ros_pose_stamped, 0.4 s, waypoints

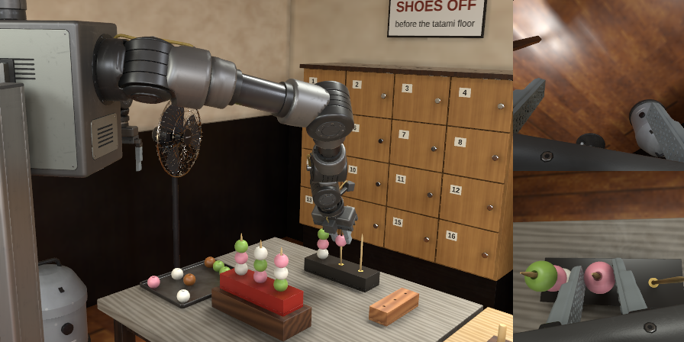R 573 -628 118, 55 -23 -80, -38 -92 0, 30. L 650 44 277, 0 0 -100, 0 100 0, 110. Camera -961 -617 658, 96 14 -23, 15 -99 1
right_pose: {position: {x: 0.5733, y: -0.6282, z: 0.1184}, orientation: {x: 0.931, y: -0.186, z: 0.308, w: 0.061}}
right_gripper: {position: 0.0304}
left_pose: {position: {x: 0.6503, y: 0.0442, z: 0.2767}, orientation: {x: 0.000, y: -1.000, z: 0.000, w: 0.000}}
left_gripper: {position: 0.1100}

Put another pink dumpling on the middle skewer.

right_pose: {position: {x: 0.5724, y: -0.6289, z: 0.0685}, orientation: {x: 0.931, y: -0.186, z: 0.309, w: 0.061}}
right_gripper: {position: 0.0206}
left_pose: {position: {x: 0.6503, y: 0.0442, z: 0.2766}, orientation: {x: 0.000, y: -1.000, z: 0.000, w: 0.000}}
